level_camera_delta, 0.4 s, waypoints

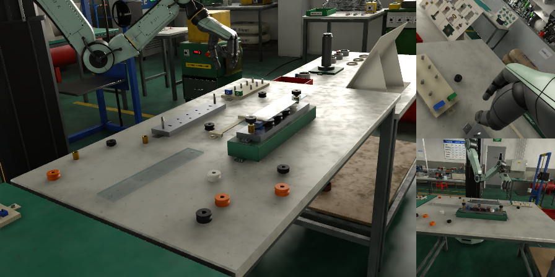R 38 293 1418, 0 100 0, 96 0 -27, 16, tips 20 31 149, 20 80 150, 8 52 90, -13 48 80. Base. Camera 435, -2 37 93, 100 6 0

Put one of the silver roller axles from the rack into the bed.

R531540621500451500499t500500500i501501500m500500500r500500500 B500500500
